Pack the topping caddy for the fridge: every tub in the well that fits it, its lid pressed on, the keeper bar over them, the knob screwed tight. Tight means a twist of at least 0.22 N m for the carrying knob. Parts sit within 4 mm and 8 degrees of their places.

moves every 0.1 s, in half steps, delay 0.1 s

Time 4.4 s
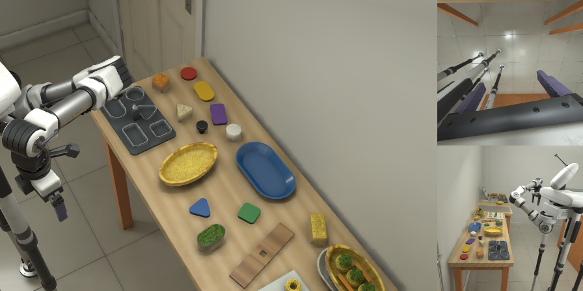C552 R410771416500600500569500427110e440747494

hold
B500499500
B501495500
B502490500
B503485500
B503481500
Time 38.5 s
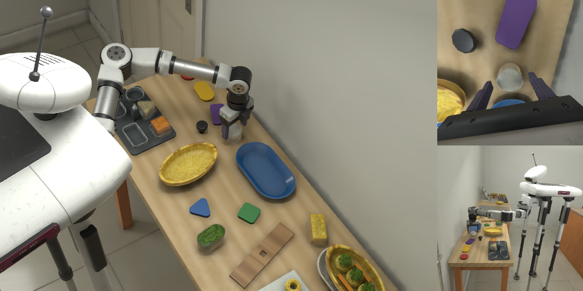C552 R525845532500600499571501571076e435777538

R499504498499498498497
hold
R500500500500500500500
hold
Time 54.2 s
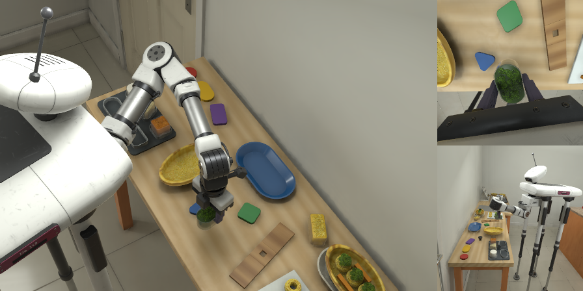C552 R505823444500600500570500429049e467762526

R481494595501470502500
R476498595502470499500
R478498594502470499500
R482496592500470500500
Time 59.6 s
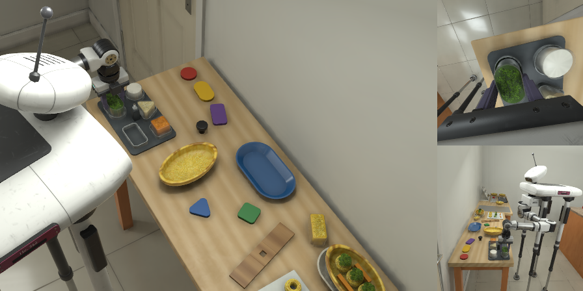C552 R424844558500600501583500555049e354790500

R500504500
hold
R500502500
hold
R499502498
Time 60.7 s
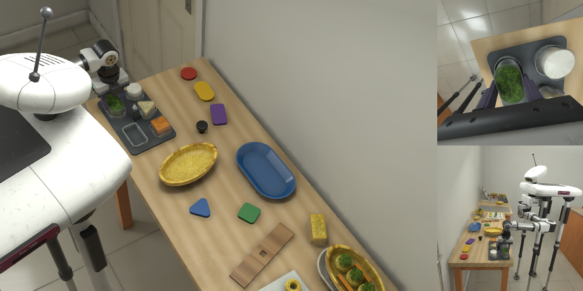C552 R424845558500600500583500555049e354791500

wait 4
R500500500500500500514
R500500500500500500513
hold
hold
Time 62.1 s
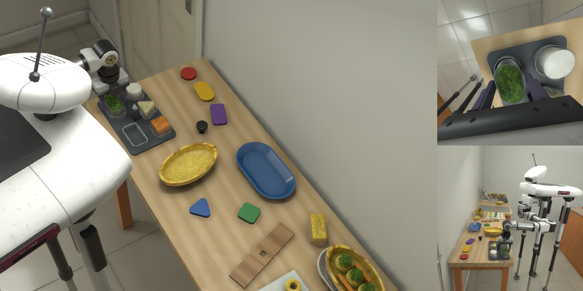C552 R424845558500600500583500555062e354791500

R500456500
R503438496
R517424485500502500500
R535422471500504500504
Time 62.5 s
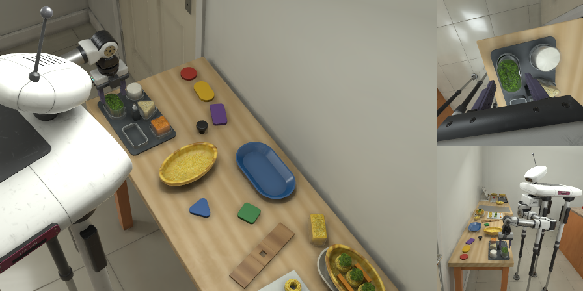C552 R424834557500600500583500555062e355786500

R559446457500508500500
R579476447500510500500
R585490442500510500500
R584492440500510500503
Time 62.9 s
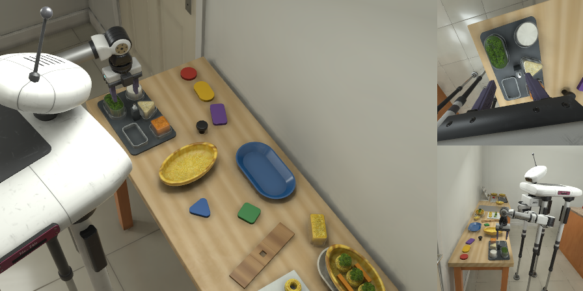C552 R439824547500600501587500550064e359779504

R586494439498510501500
R588496440498510501500
R589498442499510498500
R587498441499510498500
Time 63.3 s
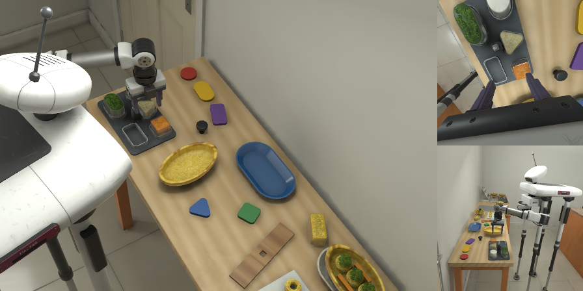C552 R458822534499600501590501543065e368775514

R584496440500510500505
R582496436499510498503
R583496434499510498500
R581494430500510500500
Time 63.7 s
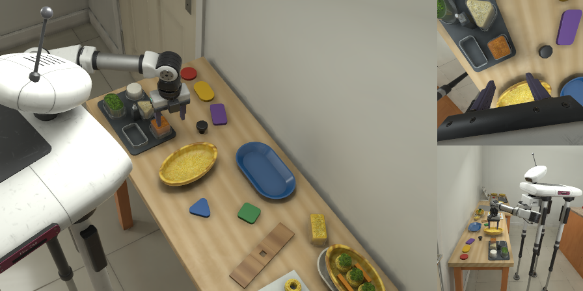C552 R476822520500600501593500536070e384770524

R583496434500510500500
R586498439499510498500
R589502442499510498500
R591504441499508498500
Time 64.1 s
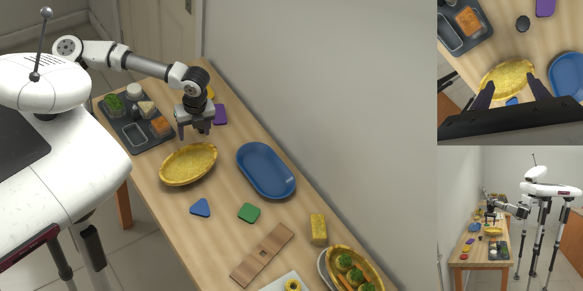C552 R495821506500600501596500529068e406765532

R587504438500508500500
R583504434500508500504
R584502431499508498500
R585502433499510498500
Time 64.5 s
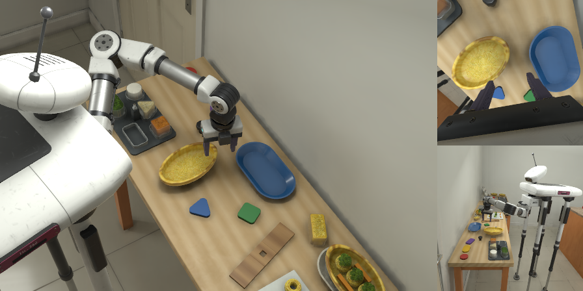C552 R514822492499600501597501523068e431762535

R588500435499510498500
R587500438499508498497
R587500441500508500500
R587502442502508499500
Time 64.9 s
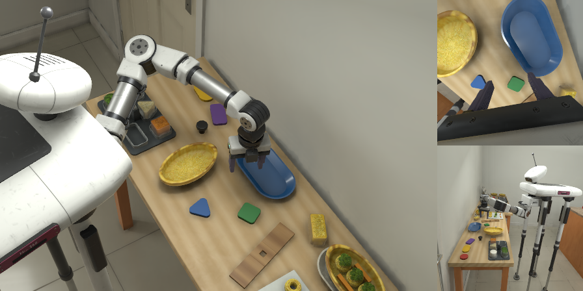C552 R533822478499600500599501517072e456761530

R589504442501506497500
R591504441499506498500
R590504439499508498500
R587506438499508498500
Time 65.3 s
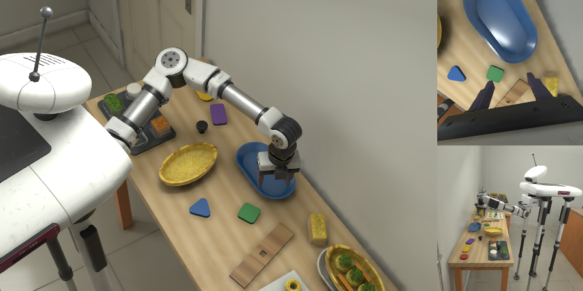C552 R553823465499600500599501512070e478763520

R587506441500508500500
R587508442500508500500
R587514441501508497500
R579524442501508497500
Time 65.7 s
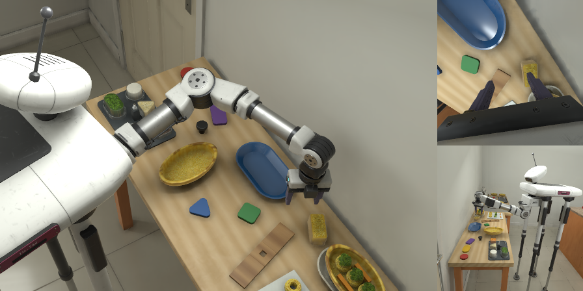C552 R572824451499600500600501506070e496766505

R560536459
R540544477499502498500
R522542491499502498500
R510530497
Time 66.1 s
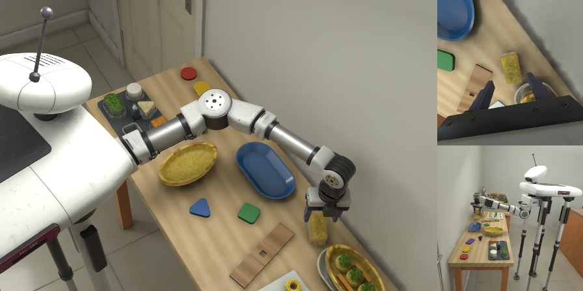C552 R583832443499600500600501502070e507772492

R502516499
hold
hold
hold
hold
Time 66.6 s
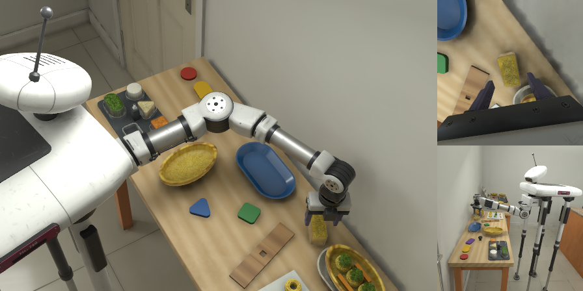C552 R584835443500600500600500502070e508774491

R500504500
R499510503500500500503
R499518503
R501524502500502500495
R502528504
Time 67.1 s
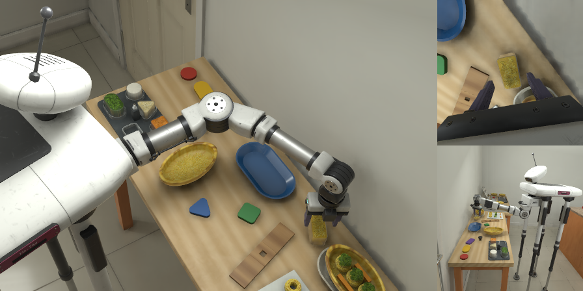C552 R584837443500600500600500502070e508775492

R502530504500502500490
R499528503
R500524500
R501518502
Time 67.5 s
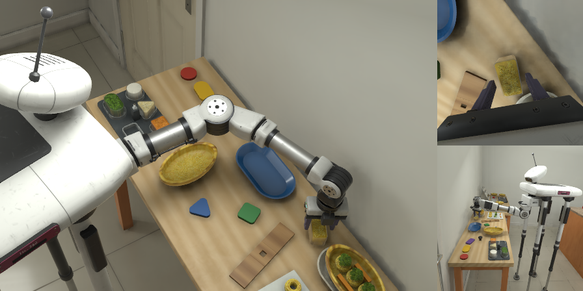C552 R584844444500600500600500500063e508778492

R501512502
R501506502
hold
hold
